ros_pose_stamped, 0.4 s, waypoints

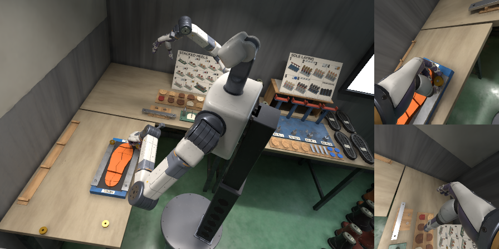R 538 -317 432, 0 0 -100, 100 0 0, 96, tips 15 -12 123, 21 106 124, 4 106 125, -13 107 122, -28 104 102. L 438 61 51, 0 0 -100, -98 21 0, 13, tips 3 -27 124, 27 -65 125, 7 -45 70, -10 -41 62, -22 -41 55. Camera -39 786 1066, 22 -70 -68, -89 -43 16
right_pose: {position: {x: 0.5381, y: -0.3169, z: 0.4320}, orientation: {x: -0.707, y: -0.707, z: 0.000, w: 0.000}}
right_gripper: {position: 0.0960}
right_thumb: {thumb_x: 0.0150, thumb_y: -0.0120, thumb_z: 0.1231}
right_index: {index_x: 0.0211, index_y: 0.1056, index_z: 0.1242}
right_middle: {middle_x: 0.0040, middle_y: 0.1062, middle_z: 0.1253}
right_ring: {ring_x: -0.0125, ring_y: 0.1067, ring_z: 0.1216}
right_little: {little_x: -0.0281, little_y: 0.1044, little_z: 0.1022}
left_pose: {position: {x: 0.4381, y: 0.0612, z: 0.0509}, orientation: {x: 0.629, y: -0.778, z: -0.002, w: 0.001}}
left_gripper: {position: 0.0132}
left_thumb: {thumb_x: 0.0026, thumb_y: -0.0267, thumb_z: 0.1245}
left_index: {index_x: 0.0269, index_y: -0.0654, index_z: 0.1251}
left_middle: {middle_x: 0.0070, middle_y: -0.0446, middle_z: 0.0696}
left_ring: {ring_x: -0.0099, ring_y: -0.0410, ring_z: 0.0620}
left_little: {little_x: -0.0217, little_y: -0.0409, little_z: 0.0550}

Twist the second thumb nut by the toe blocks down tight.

left_pose: {position: {x: 0.4380, y: 0.0611, z: 0.0510}, orientation: {x: 0.628, y: -0.778, z: -0.002, w: 0.002}}
left_gripper: {position: 0.0000}
left_thumb: {thumb_x: 0.0152, thumb_y: -0.0341, thumb_z: 0.1225}
left_index: {index_x: 0.0163, index_y: -0.0580, index_z: 0.1231}
left_middle: {middle_x: 0.0069, middle_y: -0.0446, middle_z: 0.0691}
left_ring: {ring_x: -0.0099, ring_y: -0.0410, ring_z: 0.0613}
left_little: {little_x: -0.0215, little_y: -0.0409, little_z: 0.0542}
